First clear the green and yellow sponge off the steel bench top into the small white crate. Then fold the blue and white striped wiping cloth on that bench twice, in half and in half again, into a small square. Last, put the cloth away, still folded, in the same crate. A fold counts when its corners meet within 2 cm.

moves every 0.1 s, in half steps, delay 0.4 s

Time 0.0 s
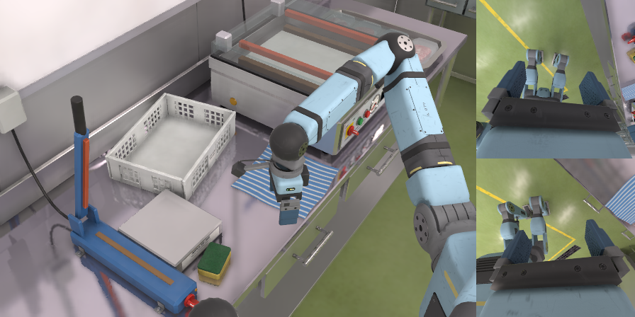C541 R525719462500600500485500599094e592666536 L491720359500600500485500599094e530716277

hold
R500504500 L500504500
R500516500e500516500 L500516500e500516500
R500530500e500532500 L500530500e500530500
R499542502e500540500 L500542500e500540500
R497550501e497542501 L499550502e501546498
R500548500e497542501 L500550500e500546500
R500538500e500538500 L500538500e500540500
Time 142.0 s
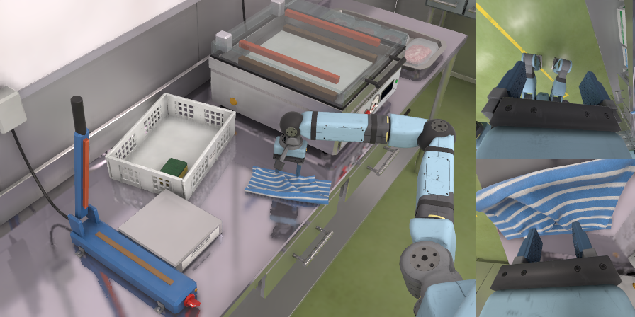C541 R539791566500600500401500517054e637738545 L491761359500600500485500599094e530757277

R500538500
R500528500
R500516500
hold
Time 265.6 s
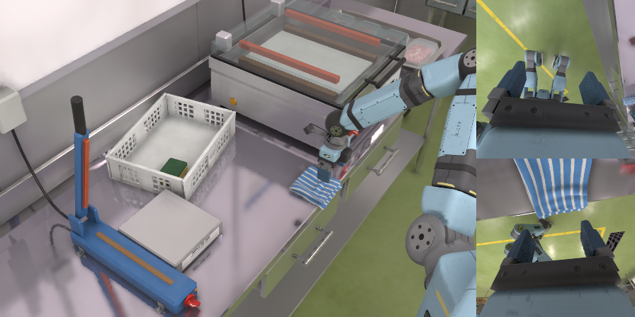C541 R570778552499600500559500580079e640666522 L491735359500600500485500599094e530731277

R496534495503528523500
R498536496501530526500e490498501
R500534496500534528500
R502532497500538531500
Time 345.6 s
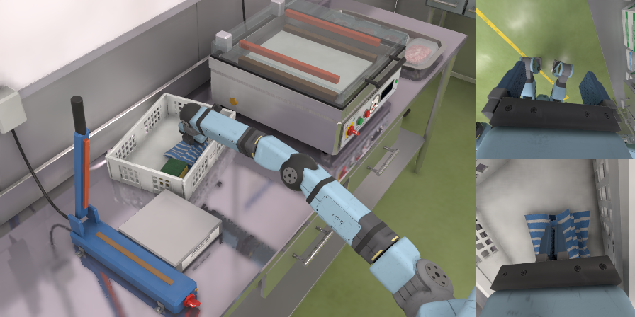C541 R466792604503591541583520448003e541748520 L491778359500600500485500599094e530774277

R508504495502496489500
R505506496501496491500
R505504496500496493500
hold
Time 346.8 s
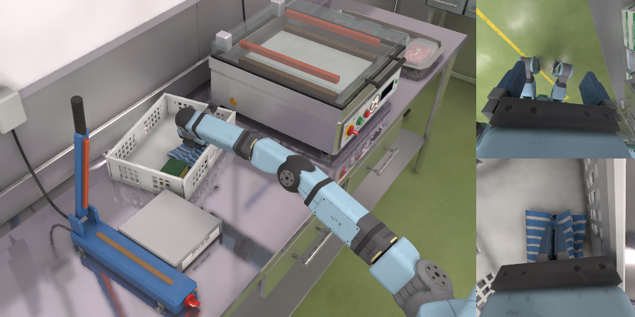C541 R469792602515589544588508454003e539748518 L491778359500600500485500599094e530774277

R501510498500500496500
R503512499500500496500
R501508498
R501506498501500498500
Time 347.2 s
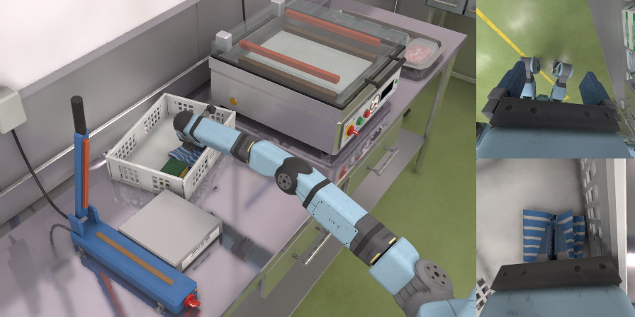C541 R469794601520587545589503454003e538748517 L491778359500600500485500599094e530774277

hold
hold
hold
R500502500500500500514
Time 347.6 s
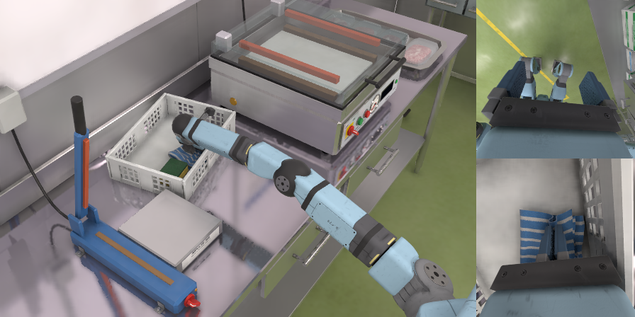C541 R470796601522586545589501454003e537750516 L491778359500600500485500599094e530774277

R500502500500500500506
hold
hold
R500500500500500500497
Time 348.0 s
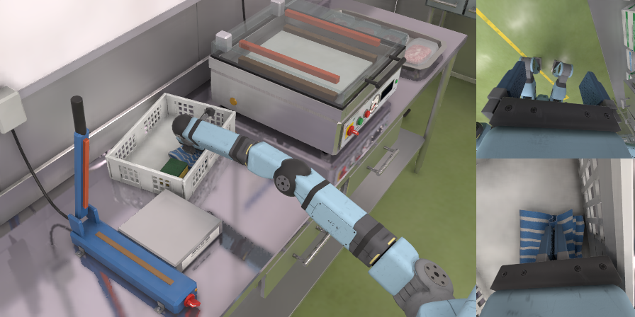C541 R470796601522586546589501454003e537749516 L491778359500600500485500599094e530774277

hold
R499500502500500500509
hold
R500500500
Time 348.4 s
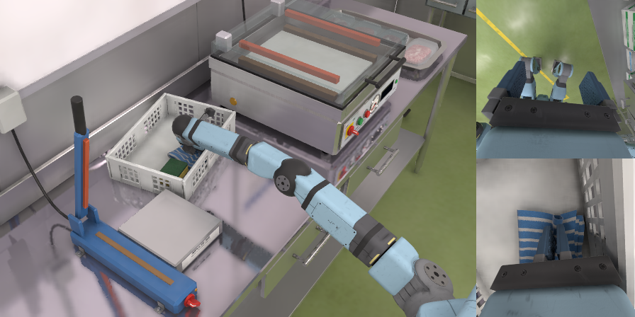C541 R470796601522586546589501454004e537749516 L491778359500600500485500599094e530774277

hold
hold
hold
R500498500
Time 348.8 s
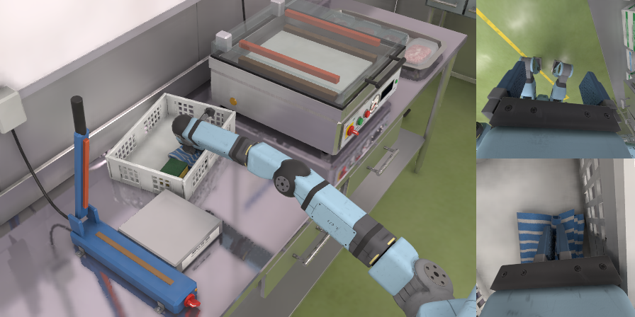C541 R470796601522586546589501454014e537750516 L491778359500600500485500599094e530774277

R499494502
R497492501500500500505
R498490499
R501484498
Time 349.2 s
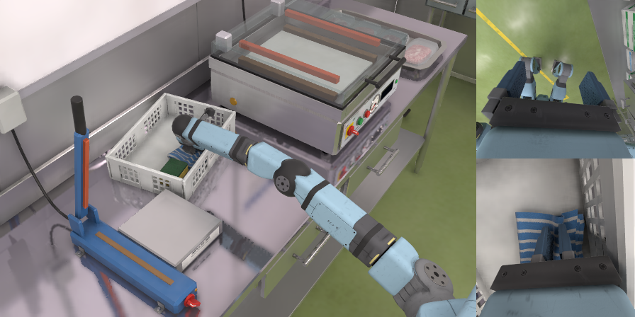C541 R470796601522586546589501454013e537749516 L491778359500600500485500599094e530774277

R502478501
R500478500500500500497
R498478499
R500480500
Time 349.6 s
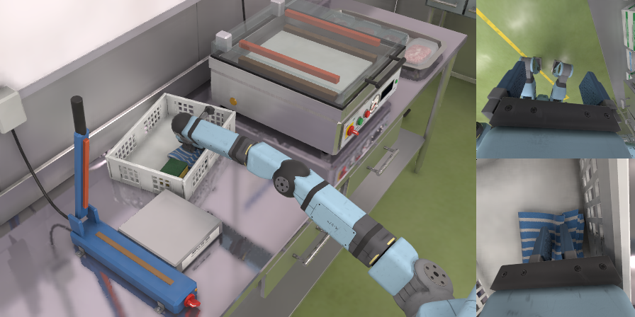C541 R470794601522586546589501454018e536750516 L491778359500600500485500599094e530774277

R500490500
hold
hold
hold
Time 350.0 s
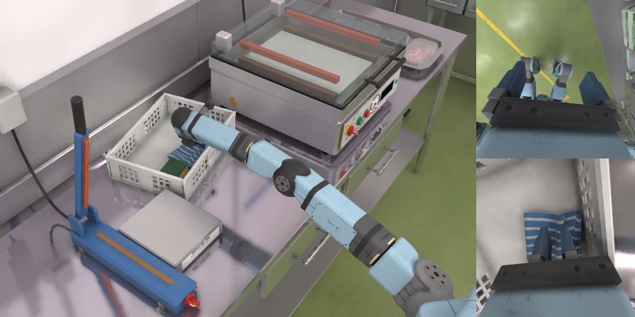C541 R470789601522586546589501454018e536749516 L491778359500600500485500599094e530774277

hold
hold
R499494502497498505504
R499488502494496510512
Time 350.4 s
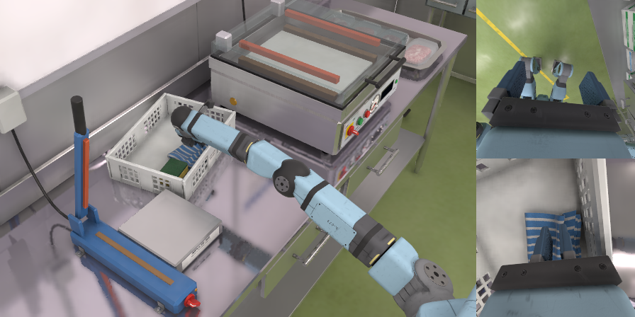C541 R470788601522586546589501454015e536749516 L491778359500600500485500599094e530774277

R499482502493494516500
R498478503490492520509
R500476504487492522500
R500476504487492522516
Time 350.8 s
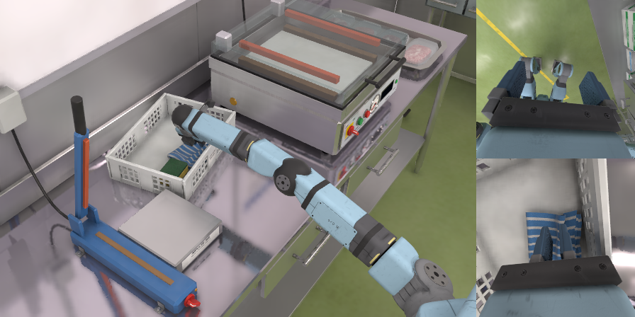C541 R469788601520587544589503455018e537748516 L490778359500600500485500599094e530774277

R504478505487494522500
R504478505485496521516
R504478505485498521500
R505478503485498521516
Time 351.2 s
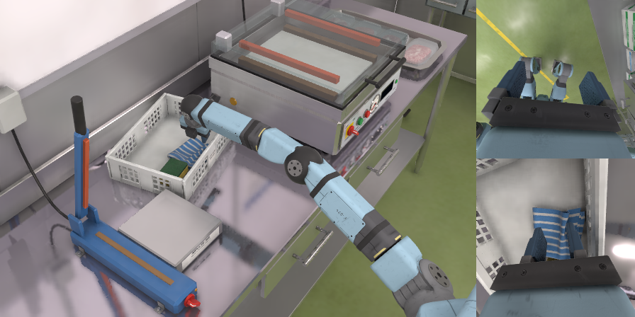C541 R469783602503593537590513459046e544741520 L491778359500600500485500599094e530774277

R507476504482498522500
R509478505483498520508
R508484502488498516500
R506488501493500512500
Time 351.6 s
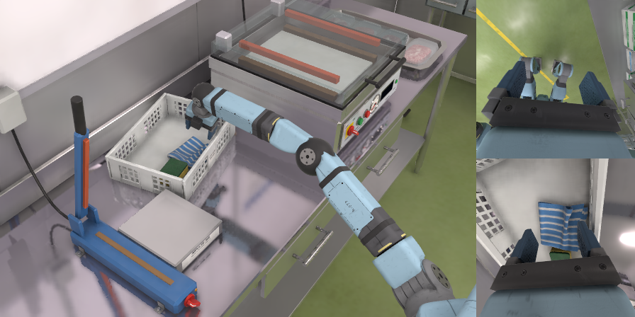C541 R470777603484595525588525459086e553737526 L491778359500600500485500599094e530774277

R503492502496500507500
R502498501
hold
hold
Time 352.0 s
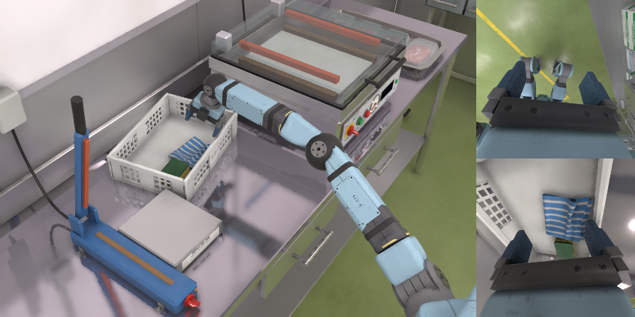C541 R471773603473595516585532458093e558737529 L491778359500600500485500599094e530774277

hold
R500484500
R499468497
R502456492498502499500
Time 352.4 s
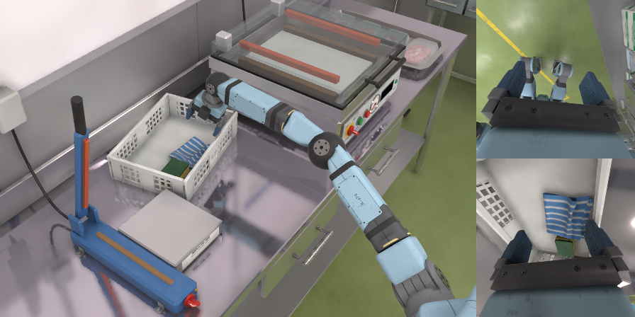C541 R472773604471594515584533457094e560737530 L491778359500600500485500599094e530774277

R509450489
R521452480499500497500
R535456472499500497500
R548458466498500496500
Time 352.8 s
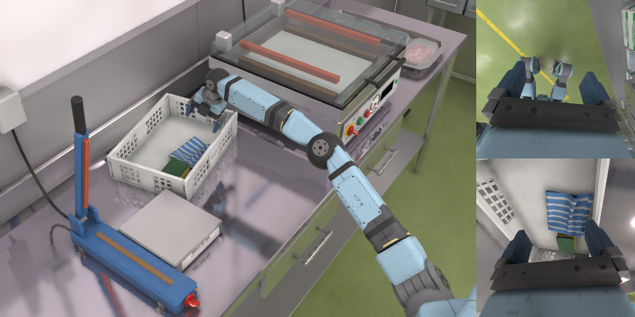C541 R472768603471595515584533457094e559736529 L491778359500600500485500599094e530774277

R553468462
R551478461498500496500
R550486462498500496500
R550488462498500496500
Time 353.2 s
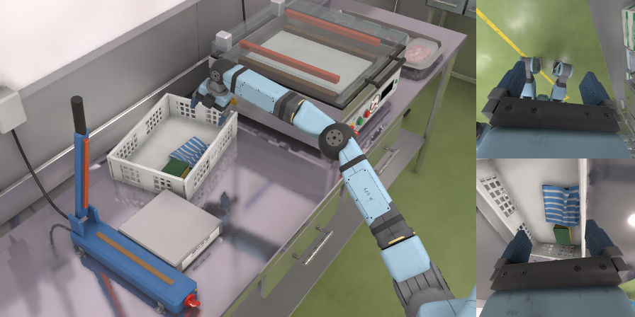C541 R478758598473595514585531456094e566728529 L491778359500600500485500599094e530774277

R550490462496500495500
R550490462496500495500
R551492461498500496500
R554494460499500495500
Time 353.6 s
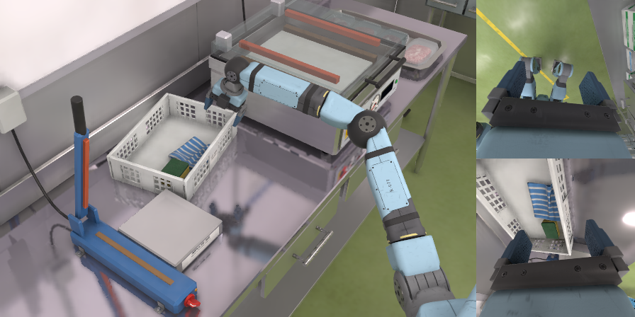C541 R489753590475596513585528456094e585721533 L491778359500600500485500599094e530774277

R554494460497500493500
R554494460496500495500
R552498459496500495500
R544498468
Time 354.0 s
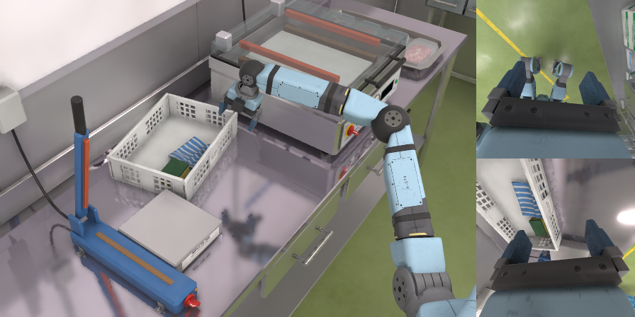C541 R501751581477597512586525456094e600718534 L491778359500600500485500599094e530774277

R532500477
R516500489499500497500
hold
R498500499498500499500
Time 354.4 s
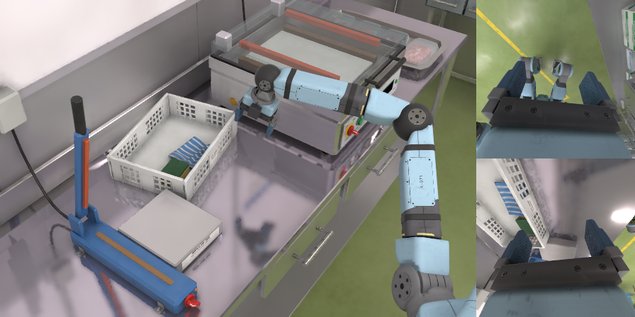C541 R513750572481598510587522455094e614715533 L491778359500600500485500599094e530774277

hold
R500500500
hold
hold
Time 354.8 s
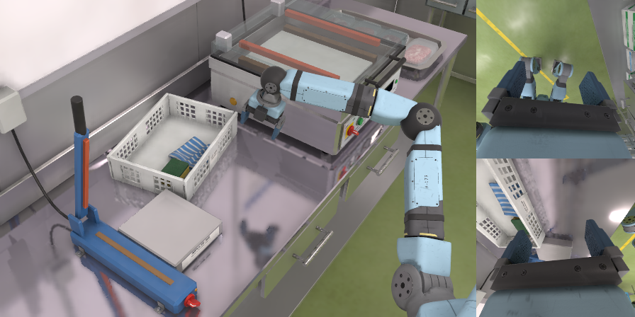C541 R516750570482598510587521455094e618714532 L491778359500600500485500599094e530774277

hold
hold
hold
hold
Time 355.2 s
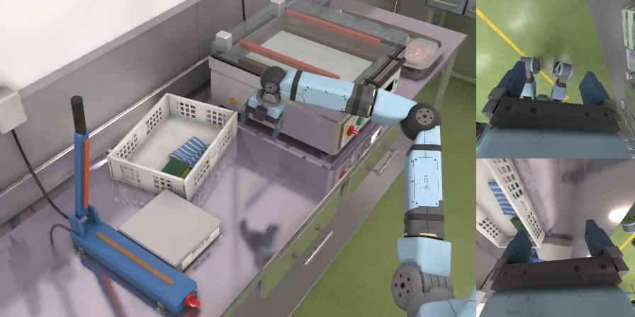C541 R516750570482598509587521455094e618714532 L491778359500600500485500599094e530774277

hold
hold
hold
hold
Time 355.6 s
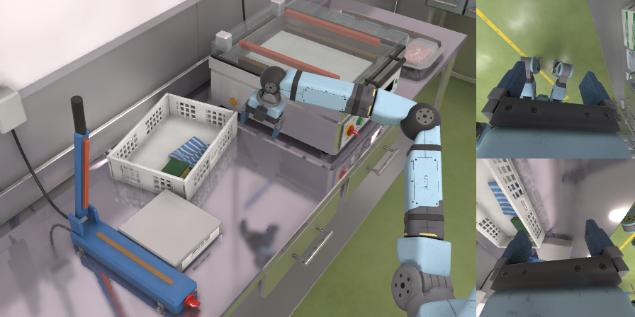C541 R516750570482598509587520455094e618714532 L491778359500600500485500599094e530774277

hold
hold
hold
hold
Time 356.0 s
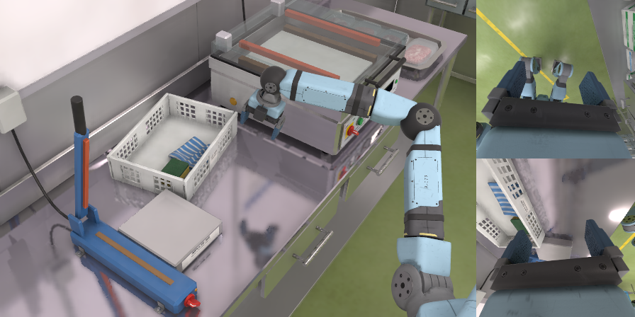C541 R516750570482598509587520455094e618714532 L491778359500600500485500599094e530774277

done
